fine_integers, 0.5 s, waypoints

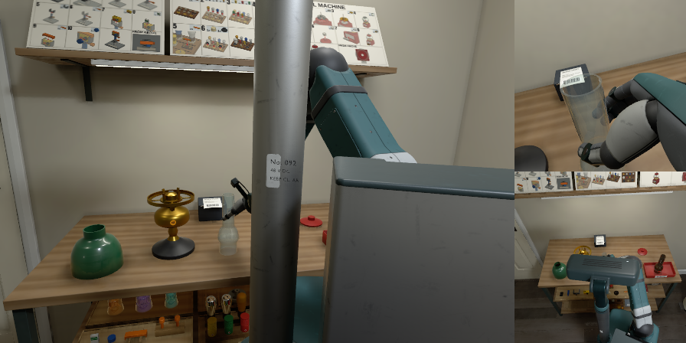R 525 418 136, 9 76 -64, 99 -12 0, 37, tips 15 21 124, 21 73 125, 4 74 125. Camera -349 129 504, 95 21 -23, 22 -97 2
52493,41773,13577,-18194,-16123,-8465,3748,1522,2092,12396,2145,7320,12510,431,7359,12505

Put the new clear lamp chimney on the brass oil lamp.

52498,41799,13969,-18167,-16126,-8460,2248,1620,3368,12199,2111,6502,12342,437,6845,12393
